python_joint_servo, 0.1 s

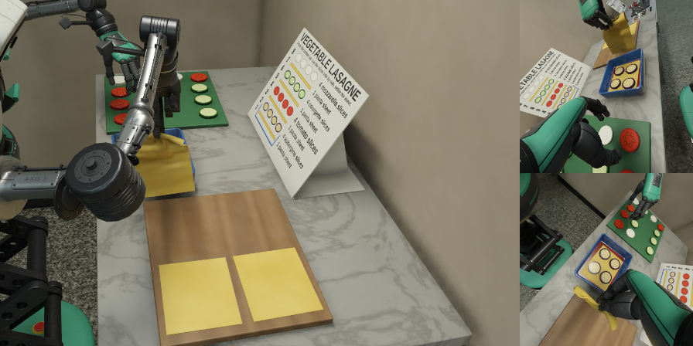R joints 115 35 -72 100 109 -101 -15, 439 -80 194, -3 -43 -90, 6 90 -43, 0, tips 16 43 125, 25 49 125, 6 50 126, -10 43 56, -22 42 51. L joints 104 100 -73 125 118 -71 -29, 399 302 123, 1 -1 -100, -57 82 -1, 61, tips 15 -8 124, 24 -85 125, 6 -85 125, -10 -40 66, -21 -40 59. Torso joints 164. Base. Camera 317 -1045 771, 28 77 -57, 95 -30 6
right.servo_j([2.011, 0.612, -1.257, 1.753, 1.895, -1.760, -0.269])
right.gripper.move(0.000)
right.move_thumb(0.016, 0.043, 0.125)
right.move_index(0.025, 0.049, 0.125)
right.move_middle(0.006, 0.050, 0.126)
right.move_ring(-0.010, 0.043, 0.056)
right.move_little(-0.022, 0.042, 0.051)
left.servo_j([1.810, 1.740, -1.275, 2.181, 2.065, -1.239, -0.515])
left.gripper.move(0.061)
left.move_thumb(0.015, -0.008, 0.124)
left.move_index(0.024, -0.085, 0.125)
left.move_middle(0.006, -0.085, 0.125)
left.move_ring(-0.010, -0.040, 0.066)
left.move_little(-0.021, -0.040, 0.059)
torso.move(0.164)
base.move(0.000, 0.000, 0.000)

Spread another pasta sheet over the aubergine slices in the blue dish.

right.move_thumb(0.019, 0.076, 0.110)
right.move_index(0.019, 0.033, 0.119)
right.move_middle(0.004, 0.034, 0.117)
right.move_ring(-0.010, 0.042, 0.056)
right.move_little(-0.021, 0.041, 0.051)
left.gripper.move(0.062)
left.move_little(-0.022, -0.040, 0.058)
